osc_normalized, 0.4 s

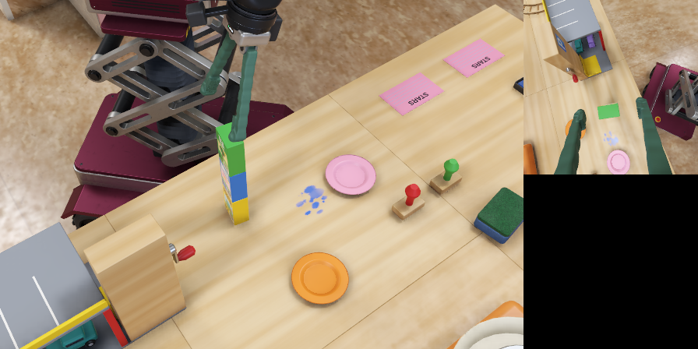R 278 -481 273, -25 -19 -95, -59 81 -1, 96. Camera 457 -1088 925, -12 60 -79, 99 17 -2

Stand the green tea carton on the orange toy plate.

[0.051, -0.011, -0.068, -0.008, 0.015, 0.049, -1.00]
